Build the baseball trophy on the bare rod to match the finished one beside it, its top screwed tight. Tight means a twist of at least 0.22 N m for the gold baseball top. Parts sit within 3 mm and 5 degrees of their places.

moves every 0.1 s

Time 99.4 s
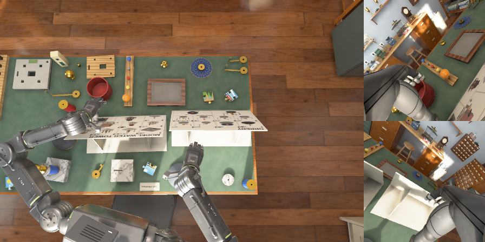C579 R506751264500600500525500597080t513490603i518589604m503589605r489590602l476588586e537697175 L406775316500600500475500403081t513510603i518411604m503410605r489410602l476412586e330744266

R500499499 L500499499
R500497499 L500497499
R500493499e500493501 L500492499e501493500
R500485499e500485501 L500485499e500486500
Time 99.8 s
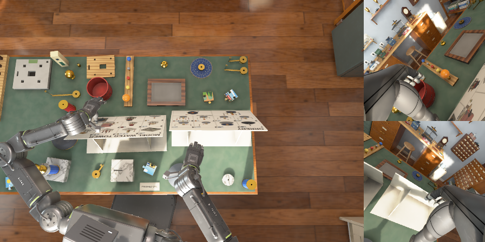C579 R506750265500600500525500597080t513490603i518589604m503589605r489590602l476588586e537697175 L406773316500600500475500403081t513510603i518411604m503410605r489410602l476412586e330744266

R500477498e500478501 L500477499e500478500
R500471498e499474500 L500471499e501474501
R499469498e499473500 L500469499e501473501
R499469499e499473501 L500469499e501473501
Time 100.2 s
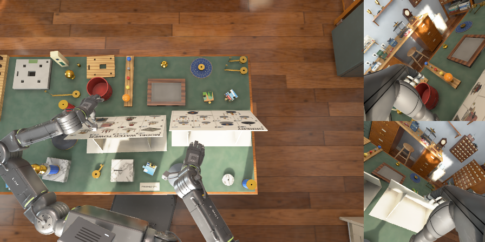C579 R506742264500600500525500597080t513490603i518589604m503589605r489590602l476588586e536689175 L406765316500600500475500403081t513510603i518411604m503410605r489410602l476412586e330736266

R500473499e500474502 L499473499e500474500
R500473499e500473501 L499472499e500474500
R500473499e500473501 L500473499e500473500
R500473499e500473501 L500473499e501473501
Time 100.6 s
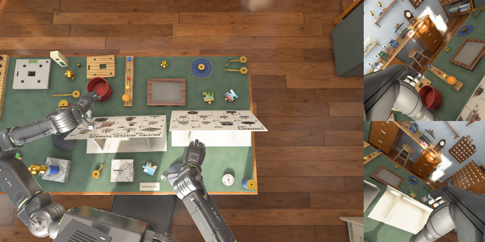C579 R506732264500600500525500597080t513490603i518589604m503589605r489590602l476588586e536680175 L406756316500600500475500403081t513510603i518411604m503410605r489410602l476412586e330727266

R500474499e500473502 L500474498e500474500
R500473499e500473501 L500472499e500474500
R499473499e500473501 L500473499e500474500
R499473499e500474501 L500474499e500474500
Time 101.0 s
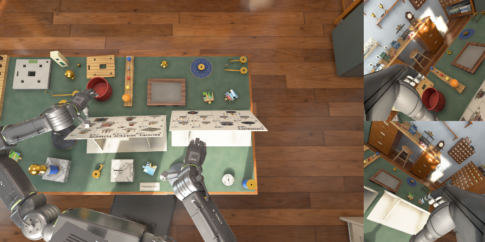C579 R506722265500600500525500597080t513490603i518589604m503589605r489590602l476588586e536670175 L406746316500600500475500403081t513510603i518411604m503410605r489410602l476412586e330717266

R500476499e500474501 L500476498e500475500
R500480499e501475502 L500480499e500477500
R500487498e501481502 L500486499e500483500
hold
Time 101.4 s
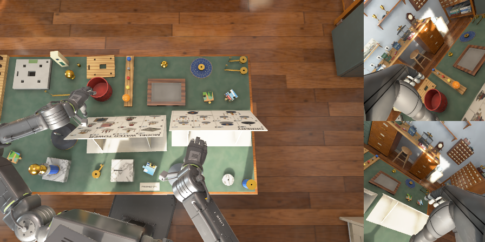C579 R506716264500600500525500597080t513490603i518589604m503589605r489590602l476588586e536662175 L406739316500600500475500403081t513510603i518411604m503410605r489410602l476412586e330710266

hold
hold
hold
B495500500
B484501500
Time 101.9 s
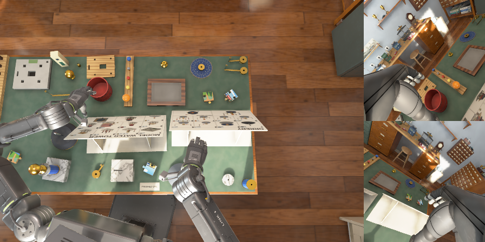C579 R506716264500600500525500597080t513490603i518589604m503589605r489590602l476588586e536661174 L406739316500600500475500403081t513510603i518411604m503410605r489410602l476412586e330709266

B469502500
B456503500
B447503499
B445503499
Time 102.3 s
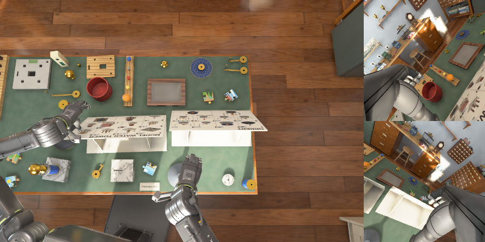C579 R500716247500600500525500597080t513490603i518589604m503589605r489590602l476588586e531662157 L400739298500600500475500403081t513510603i518411604m503410605r489410602l476412586e324709249

L500500500 B448503500
B457502500
B469501500
B485501500
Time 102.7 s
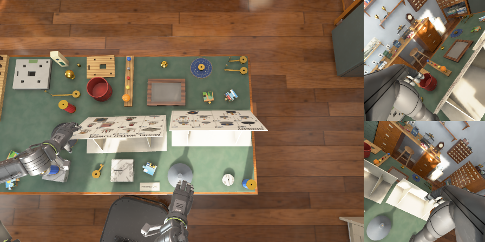C579 R494715227500600500525500597080t513490603i518589604m503589605r489590602l476588586e525661140 L394739279500600501475501403081t513510603i518411604m503410605r489410602l476412586e319709231

hold
hold
hold
hold
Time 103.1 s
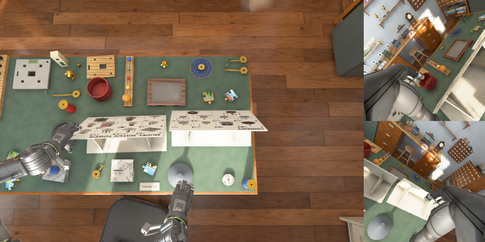C579 R495716229500600499525501597080t513490603i518589604m503589605r489590602l476588586e525661139 L394740280500600500475500403081t513510603i518411604m503410605r489410602l476412586e318709230

hold
hold
hold
hold
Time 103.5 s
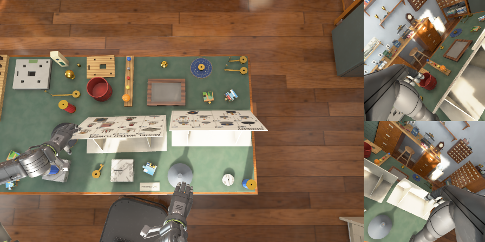C579 R494716227500600500525500597080t513490603i518589604m503589605r489590602l476588586e525661139 L394739279500600501475500403081t513510603i518411604m503410605r489410602l476412586e318709230

hold
hold
hold
hold
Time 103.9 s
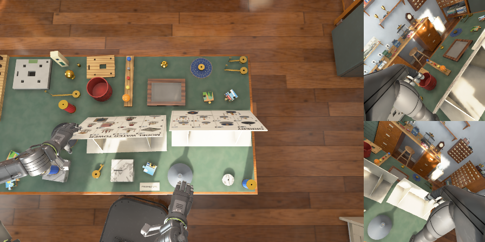C579 R494716228500600500525500597080t513490603i518589604m503589605r489590602l476588586e525661139 L394739280500600500475500403081t513510603i518411604m503410605r489410602l476412586e318709230

hold
Ri501500500r500489501l500497502
Rm501500500r500467495l501480506
Ri502500500m502500500r501449473l505453495
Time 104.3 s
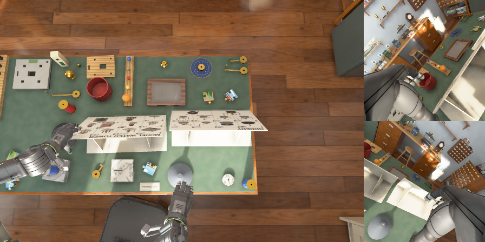C579 R494716228500600500525500597080t513490603i518589604m504589605r489576603l476582589e525661139 L394739280500600500475500403081t513510603i518411604m503410605r489410602l476412586e318709230

Rr502457459l506449471
Rr502479460l504468461
Rr501496478l501491472
Rr500500492l500500487
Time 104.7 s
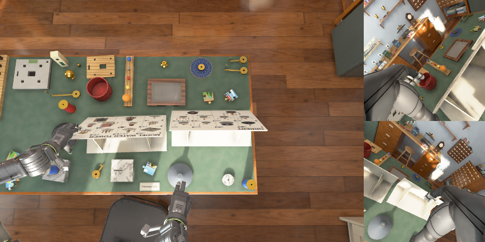C579 R494716228500600500525500597080t513489603i520589604m505589605r492534558l482532555e525661139 L394739279500600500475500403081t513510603i518411604m503410605r489410602l476412586e318709230

Rr500500498
R510501499l500501497
R524503499500501500500
R541510498500503500500
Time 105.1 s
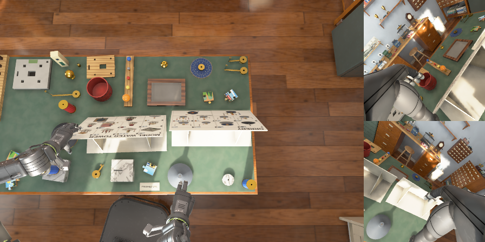C579 R497716228500600500526500597080t513489603i520589604m505589605r492534556l482533550e526663138 L394739280500600500475500403081t513510603i518411604m503410605r489410602l476412586e318709230

R554519497500504500500t500501500i500497501m500499500
R559527496500504500500t500506501i500492501m500493500
R559533494500504500500t500511501i500493501m500488500
R557537493500504499500t500508501i500495500
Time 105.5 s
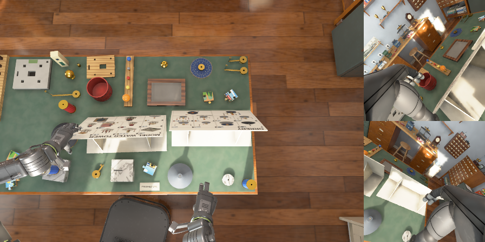C579 R516724227499600500530501595074t513495604i520582606m505583605r492534556l482533550e535676133 L394739279500600500475500403081t513510603i518411604m503410605r489410602l476412586e318709230

R555541492500504499500t500506500i500496500m500495500
R553544494500504499500t500503500i500499500m500499500
R551546495500504499500t500513501i500494501m500494500r500500498l501500499e511533494
R550548497500504498500t500501500i500498500m500499500r500500499l501500500
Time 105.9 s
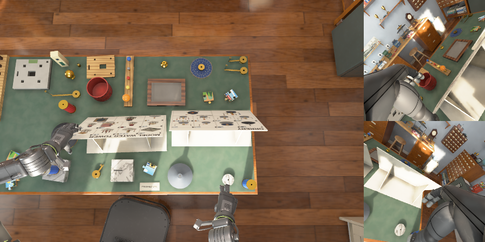C579 R532736226499600500533501594064t513501604i520579606m505578605r492534556l482533550e541690129 L394739279500600500475500403081t513510603i518411604m503410605r489410602l476412586e318709230

R548549498500504498500
R547551500500504499500r500500501
R546553503500504499500
R545555506500504499500
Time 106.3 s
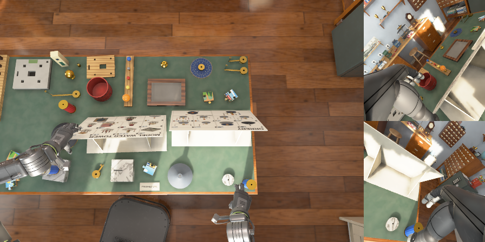C579 R549753226499600500537501593062t513502605i520577606m505577605r492534555l482533550e543700130 L394739279500600500475500403081t513510603i518411604m503410605r489410602l476412586e318709230

R544555507500504499500
R543557507500505499500
R541558508500505499500
R539557510500505499500
